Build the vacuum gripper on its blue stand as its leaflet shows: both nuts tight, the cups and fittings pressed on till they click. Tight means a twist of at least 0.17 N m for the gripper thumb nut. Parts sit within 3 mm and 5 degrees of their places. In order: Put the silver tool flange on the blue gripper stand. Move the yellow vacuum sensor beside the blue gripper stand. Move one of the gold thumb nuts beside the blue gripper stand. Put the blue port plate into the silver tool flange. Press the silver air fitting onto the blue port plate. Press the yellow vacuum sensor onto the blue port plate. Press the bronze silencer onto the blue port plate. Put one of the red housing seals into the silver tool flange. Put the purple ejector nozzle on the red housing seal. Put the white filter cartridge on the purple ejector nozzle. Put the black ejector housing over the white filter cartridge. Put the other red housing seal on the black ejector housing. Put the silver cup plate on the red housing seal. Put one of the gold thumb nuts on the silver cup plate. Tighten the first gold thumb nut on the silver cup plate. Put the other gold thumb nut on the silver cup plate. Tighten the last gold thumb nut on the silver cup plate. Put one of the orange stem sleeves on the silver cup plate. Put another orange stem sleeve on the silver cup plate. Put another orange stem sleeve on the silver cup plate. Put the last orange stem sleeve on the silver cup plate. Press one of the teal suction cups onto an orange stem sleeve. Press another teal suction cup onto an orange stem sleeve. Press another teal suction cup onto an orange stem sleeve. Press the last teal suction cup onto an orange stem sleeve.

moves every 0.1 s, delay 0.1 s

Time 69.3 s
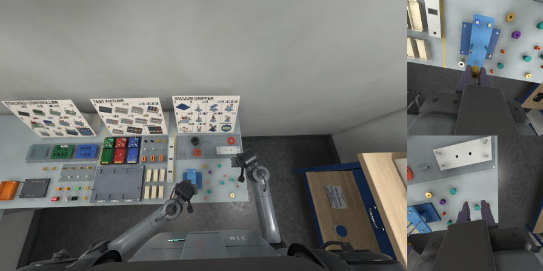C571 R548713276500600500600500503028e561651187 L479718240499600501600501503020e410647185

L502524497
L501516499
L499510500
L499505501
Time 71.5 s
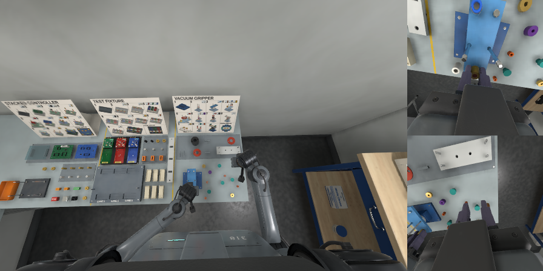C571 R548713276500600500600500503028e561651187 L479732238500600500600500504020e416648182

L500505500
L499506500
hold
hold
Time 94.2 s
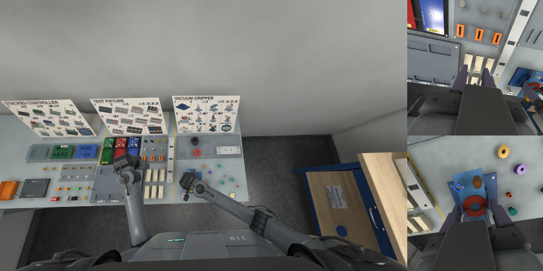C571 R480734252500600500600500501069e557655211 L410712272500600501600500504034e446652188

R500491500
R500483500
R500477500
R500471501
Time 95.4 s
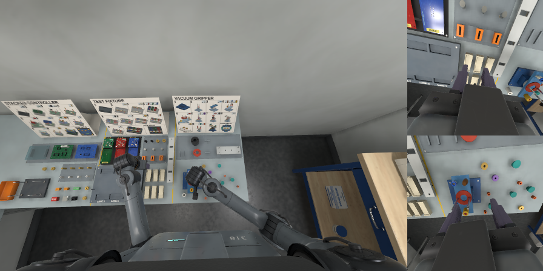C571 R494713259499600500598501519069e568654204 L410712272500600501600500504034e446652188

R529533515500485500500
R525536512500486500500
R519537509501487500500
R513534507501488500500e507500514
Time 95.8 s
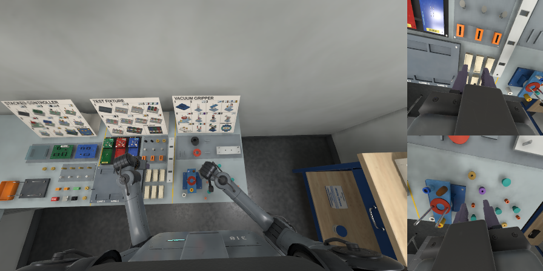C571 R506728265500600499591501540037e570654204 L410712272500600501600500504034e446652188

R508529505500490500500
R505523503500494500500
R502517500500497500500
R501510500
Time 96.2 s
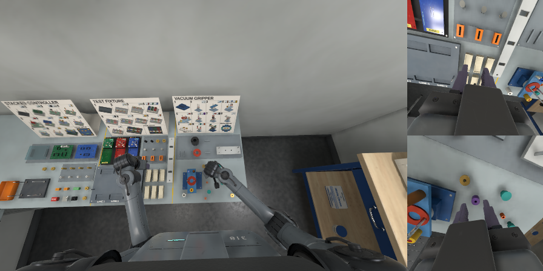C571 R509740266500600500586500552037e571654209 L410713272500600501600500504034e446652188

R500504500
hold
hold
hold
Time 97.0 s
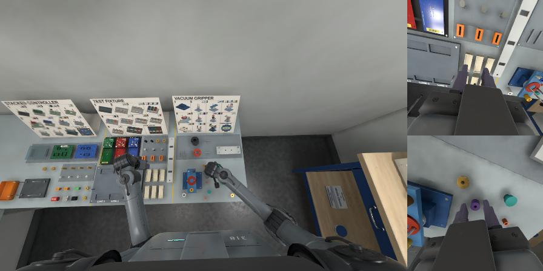C571 R509746266500600500585500552037e571654211 L410713272500600501600500504034e446652188

R500505500
hold
hold
R500500500500500500473
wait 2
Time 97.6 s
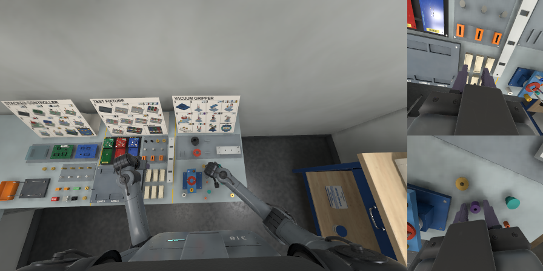C571 R509747266500600500585500552037e570654211 L410713272500600501600500504034e446652188

hold
hold
hold
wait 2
R500493500
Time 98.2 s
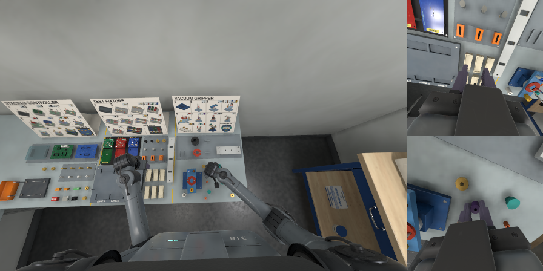C571 R509747266500600500585500552022e570654211 L410713272500600501600500504034e446652188

R500484499500498500500
R498475498500493500500
R495467498500488500500
R490463496500485500500
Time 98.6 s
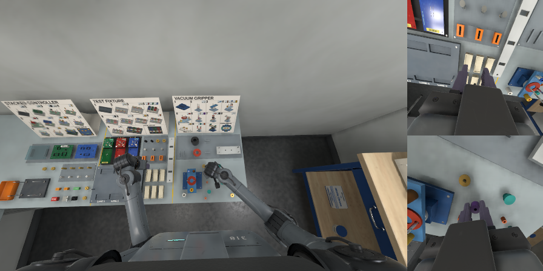C571 R508739266500600500581500558022e572654208 L410713272500600501600500504034e446652188

R484463493500483499500
R479463491500482499500
R475464489499482500500
R472466487499482500500
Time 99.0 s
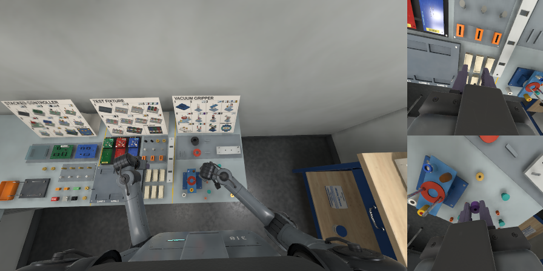C571 R499720262500600500560500580022e568654205 L410713272500600501600500504034e446652188

R470469487500482500500
R467474486500482500500
R466480485500482500500
R470491486500485500500
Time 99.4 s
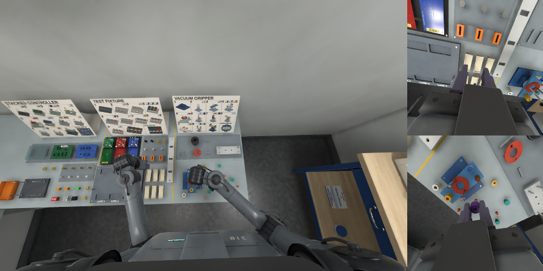C571 R484708255500600500536500593022e559654206 L410713272500600501600500504034e446652188

R478503489500489500500
R488518494500493500500
R496529498499496500500
R501531500499498500500
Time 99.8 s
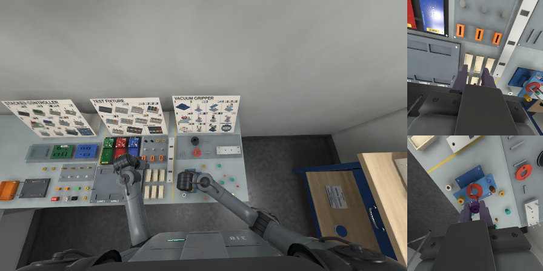C571 R478713252500600500525500597022e557655211 L410713272500600501600500504034e446652188

R501529500
R501526500
R500522501
R500516500
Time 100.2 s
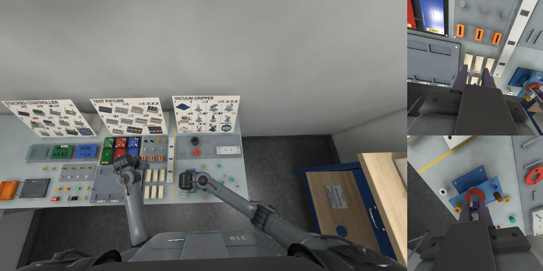C571 R478727252500600500524500597022e559654217 L410713272500600501600500504034e446652188

R500511499
R500506499
R500502500
hold
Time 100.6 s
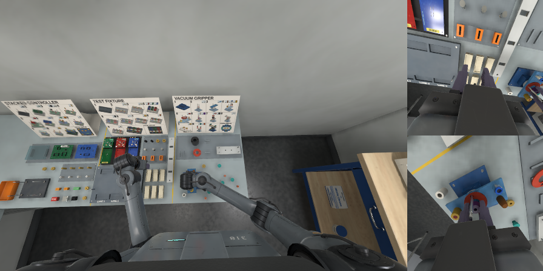C571 R478730252500600500524500597022e559654219 L410713272500600501600500504034e446652188

R500500500
hold
R500501500
R499503500
R499504500
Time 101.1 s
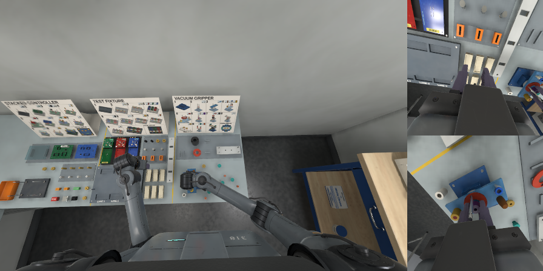C571 R478731252500600500524500597022e559654219 L410713272500600501600500504034e446652188

R499503500
R500504500
R500504500
hold
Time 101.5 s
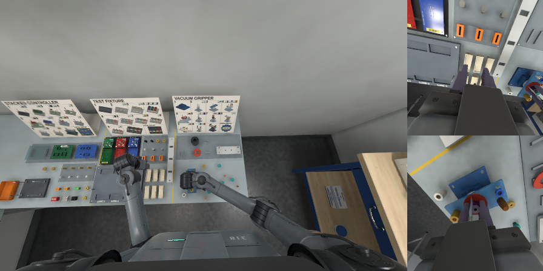C571 R478732252500600499524500597022e558654220 L410713272500600501600500504034e446652188

hold
R500501500
R500496500
R500495500
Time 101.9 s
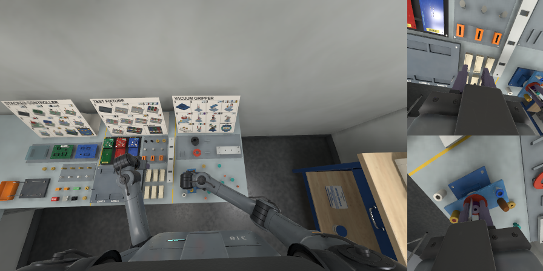C571 R478731252500600500524500597022e558654220 L410713272500600501600500504034e446652188

R501497500
hold
R500499500
hold
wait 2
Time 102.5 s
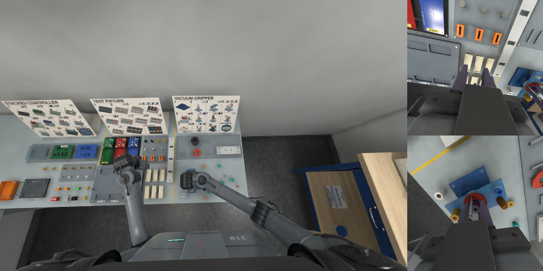C571 R478731252500600500524500597022e559654219 L410713272500600501600500504034e446652188

R500501500
R500502500
R500503500
R500504500
R500504500
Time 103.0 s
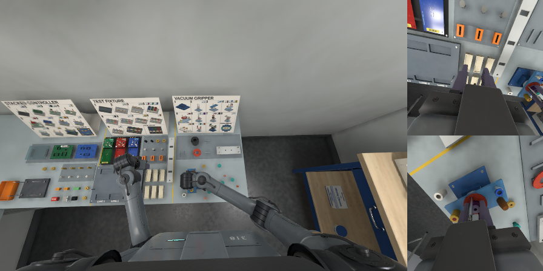C571 R478732252500600500524500597022e558654220 L410713272500600501600500504034e446652188

R500503500
hold
hold
R500501500500500500514
R500501500500500500513
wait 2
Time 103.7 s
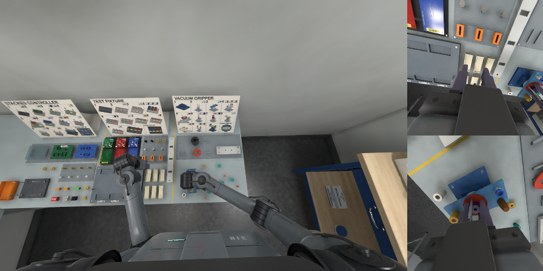C571 R478732252500600500524500597023e558654220 L410713272500600501600500504034e446652188

hold
hold
R500496500
R500490500
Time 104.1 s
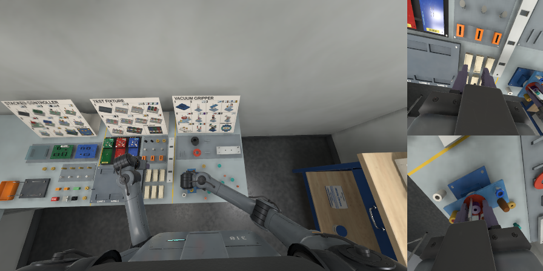C571 R478732252500600500524500597035e558654220 L410713272500600501600500504034e446652188

R500484500
R500479501
R500472501
R500465499
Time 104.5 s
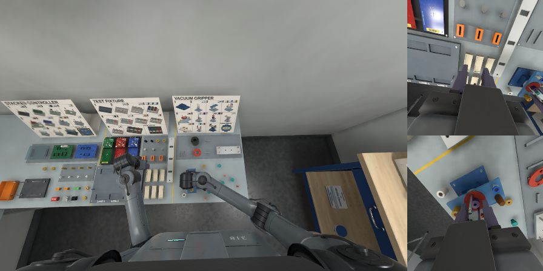C571 R478724252500600500524500597035e558654215 L410713272500600501600500504034e446652188

R498467496500499500500
R495476491500497500500
R490489482500495500497
R484503470500493500507
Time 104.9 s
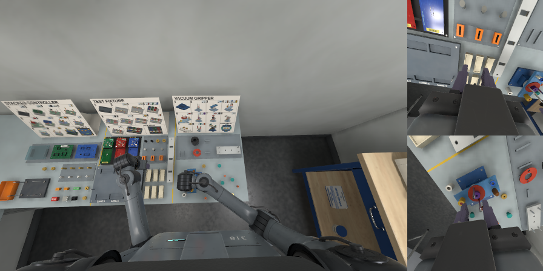C571 R476712248500600500519500598035e556654209 L410713272500600501600500504034e446652188

R481515465500492500500
R482525466500491500500
R486532472500492500500
R490535479500492501500
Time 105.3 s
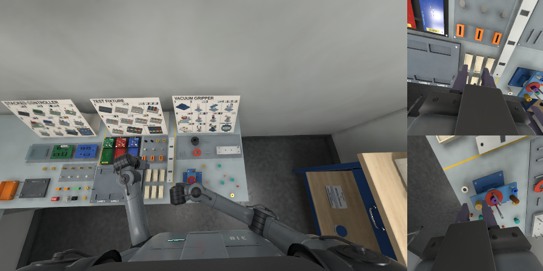C571 R469720235500600500508500600032e555654216 L410713272500600501600500504034e446652188

R494533487500493501500
R497530494499494500500
R498524498499496500500
R499516500
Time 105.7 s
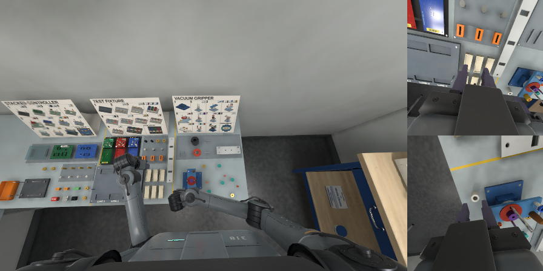C571 R466735230501600500498500600032e551653221 L410713272500600501600500504034e446652188

R501510502
hold
hold
hold
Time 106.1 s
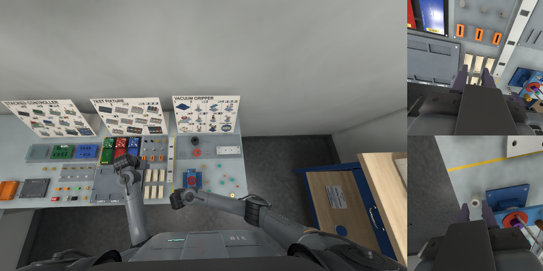C571 R466737230500600500498500600032e551653222 L410713272500600501600500504034e446652188

hold
R499505499
R498511499
R499515501
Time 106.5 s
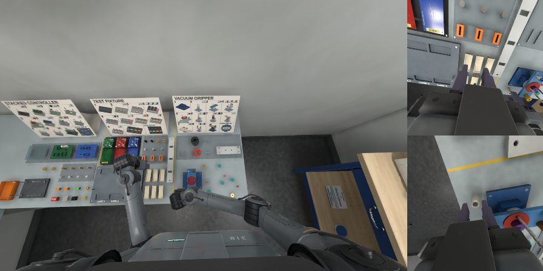C571 R466740230500600500498500600032e550653223 L410713272500600501600500504034e446652188

R500515501
R500512501
R499507501
R500503500
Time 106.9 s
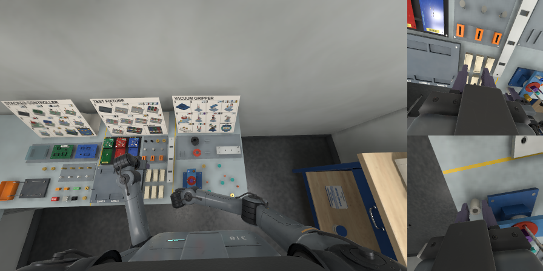C571 R466745230500600500498500600032e547652224 L410713272500600501600500504034e446652188

hold
hold
R500500500500500500479
hold
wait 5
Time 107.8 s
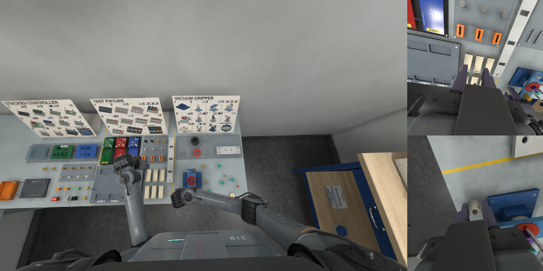C571 R466745230500600500498500600027e548652224 L410713272500600501600500504034e446652188

hold
hold
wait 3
R500494500
R500486500
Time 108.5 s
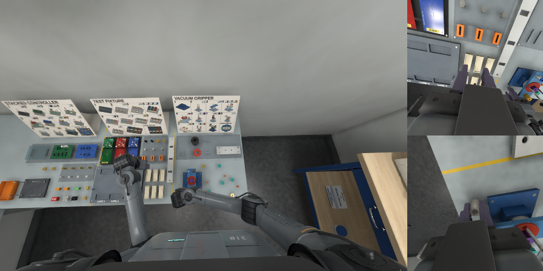C571 R466745230500600500498500600022e548653224 L410713272500600501600500504034e446652188

R500477501
R500470502
R501462504
R504456507
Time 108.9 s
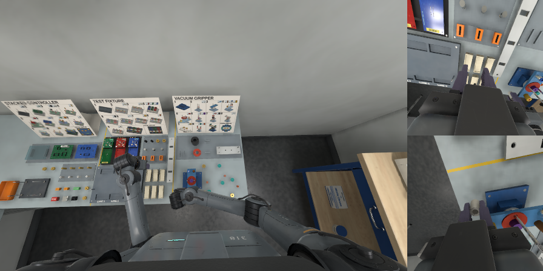C571 R466733231500600500498500600022e552654220 L410713272500600501600500504034e446652188

R508455514500500500500
R511457519
R515463526
R518470531
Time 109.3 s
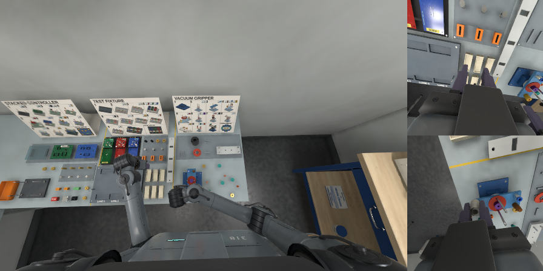C571 R470714238499600500498500600022e555654210 L410713272500600501600500504034e446652188

R519481532
R517493530
R511508520
R505519510
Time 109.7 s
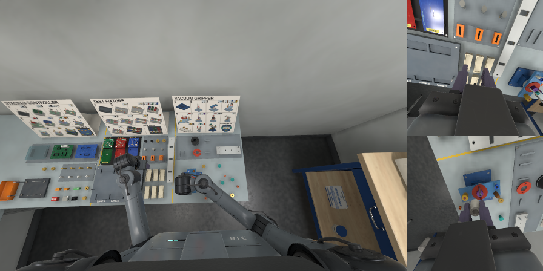C571 R477708251499600500498500600022e554654207 L410713272500600501600500504034e446652188

R502525503
R501525501
R501522500
R500519500
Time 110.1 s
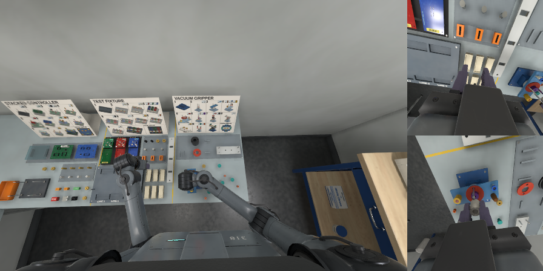C571 R478719252500600500498500600022e558654215 L410713272500600501600500504034e446652188

R500515500
R501510500
R501505500
hold
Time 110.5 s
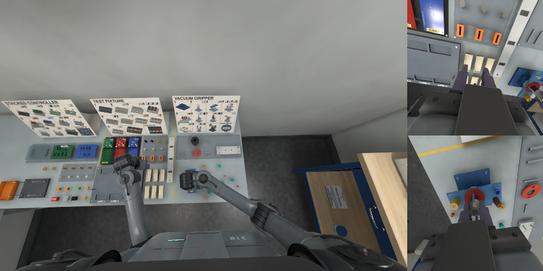C571 R479724252500600500498500600022e559654217 L410713272500600501600500504034e446652188

hold
hold
R499501499
R498502499
R498502499
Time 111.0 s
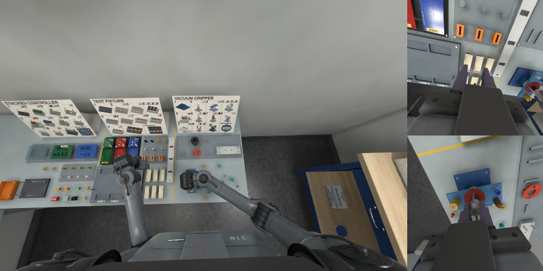C571 R478725252500600500498500600022e559654218 L410713272500600501600500504034e446652188

R499503500
hold
R500500500
hold
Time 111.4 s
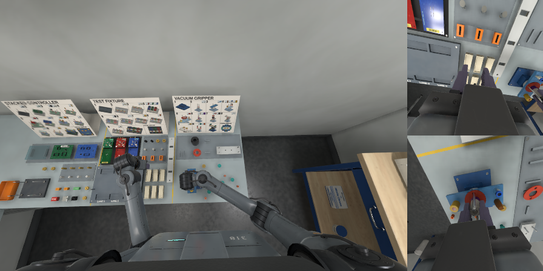C571 R478726252500600500498500600022e559654218 L410713272500600501600500504034e446652188

hold
R500499500
R500497500
R500497500
R500498500
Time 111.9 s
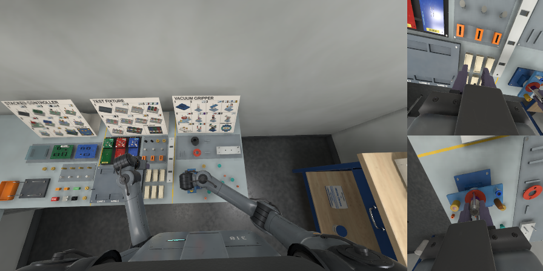C571 R478725252500600500498500600022e559654218 L410713272500600501600500504034e446652188

hold
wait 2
R501501500
R501502500
R501503500
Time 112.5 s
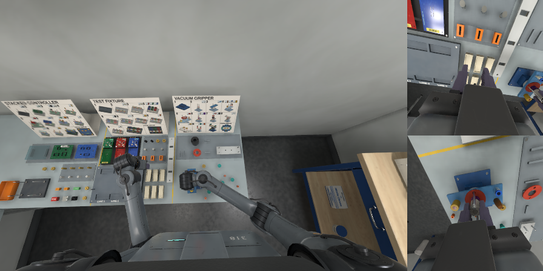C571 R478725252500600500498500600022e559654218 L410713272500600501600500504034e446652188

R500503500e500499506
R500502500
hold
hold
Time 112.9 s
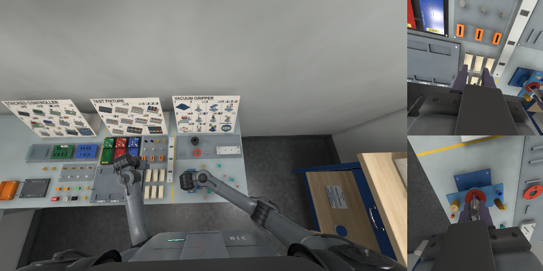C571 R478726252500600500498500600022e559654219 L410713272500600501600500504034e446652188

R500501500500500500515
R500501500500500500513
hold
hold
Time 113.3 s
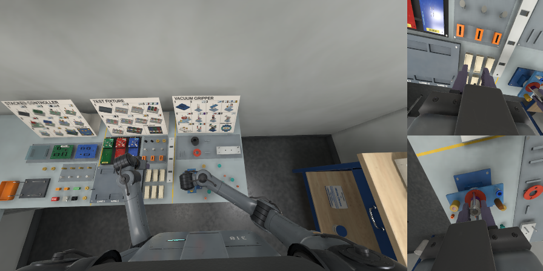C571 R478726252500600500498500600037e559654219 L410713272500600501600500504034e446652188

R500498500 L501499501500501500539
R500490500 L504494502500504500500
R500481500 L509490505500507500500
R499471500500501500500 L518491512500512500500
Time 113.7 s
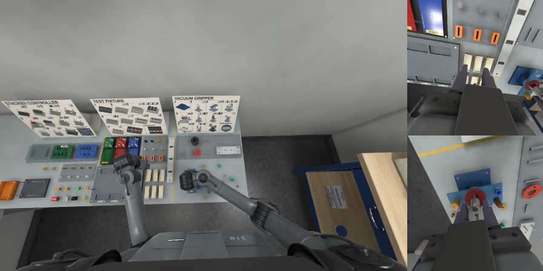C571 R478722252499600500498500600035e558654216 L412710273500600501600500498050e445652188

R501466501500503500500 L526494518500516500500
R508471503500508500500 L530498521500517500500
R517479506500514499500 L531501521500517500500
R523486508500516499500 L531502521500517500500
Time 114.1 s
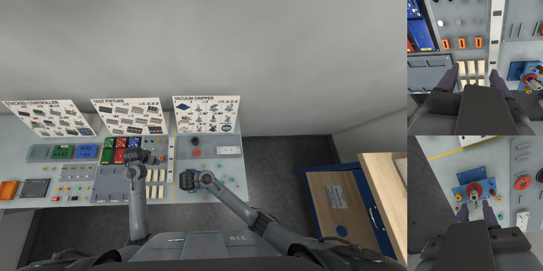C571 R482709253499600500510500599035e556654206 L424709281500600501596500473073e441653192

R526489509500517500500 L531503521500517500500
R527492509500518500500 L531504521500517500500
R528493509500518499500 L531506521500517499500
R528495509500517499500 L530506522500517499500
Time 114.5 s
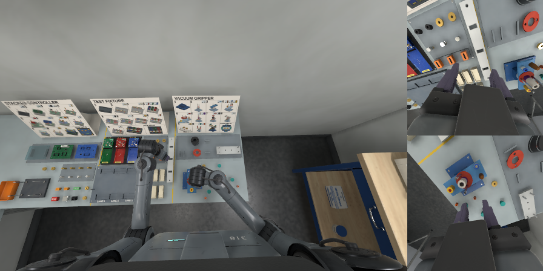C571 R494705257500600500536500593035e560654199 L438711291500600500586500449073e438654200

R528496509500517500500 L531506522501517500500
R528498509500517500500 L531507521501517500500
R528500509500517500500 L531508520500517500500
R529500510501518500500 L532508520500517499500
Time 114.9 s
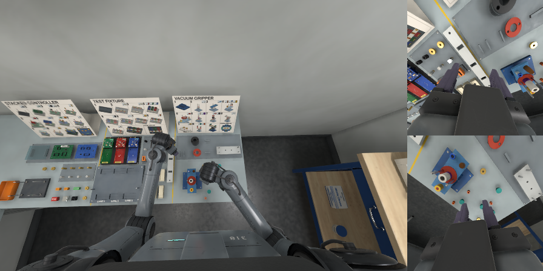C571 R508704262499600500562501578035e563653193 L454715301500600501567501426073e438655211

R530499510500518499500 L532509520500517499500
R529499510500517499500 L531509520500517500500
R527500510500517500500 L529509521500517500500
R528501510500517500500 L530511521500518500500
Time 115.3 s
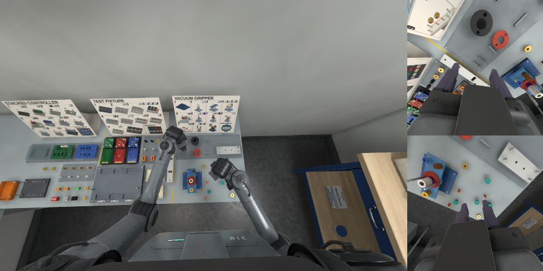C571 R520704266500600500579500561035e565651188 L466718309500600500548500412073e440653223

R528502510500517500500 L530513521501517500500
R529503511501517500500 L529515520501517499500
R529504510500517500500 L528516518500517499500
R528506510500518499500 L523518515500515500500
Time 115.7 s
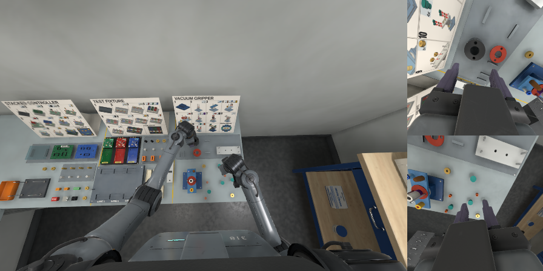C571 R533705270499600500592501538035e563651185 L479725318500600500523500403073e444649237

R526507510500518499500 L515519511500513500500
R526509510500517500500 L507517505500508499500
R523512508500516500500 L502513501
R516514506500514500500 L499508500
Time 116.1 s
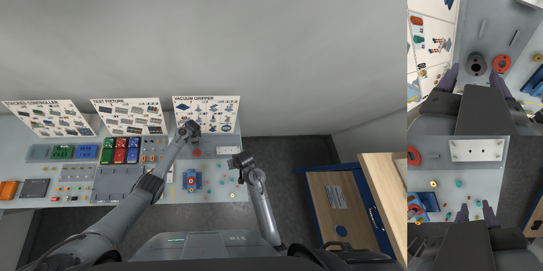C571 R544709275499600500599501513035e562651186 L483733321501600500511500401073e446645245

R511513505501511499500
R505508503501506499500
L500500499
hold
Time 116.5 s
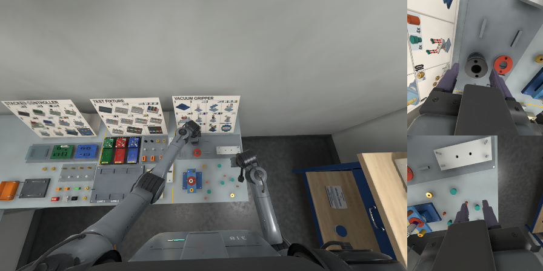C571 R547713276500600500600500502035e564651187 L483733321501600500511500401073e446645245

hold
L500505499
L500510499
L500513499
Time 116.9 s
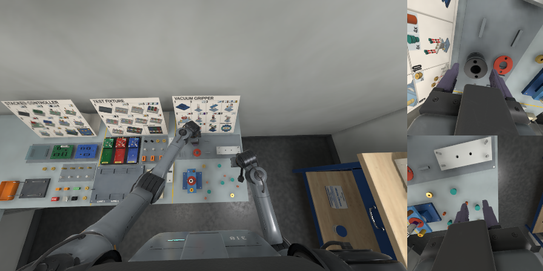C571 R547713276500600500600500503035e564651187 L483736320501600500511500401073e447645246

L500514499
L500512500
L500508500
hold
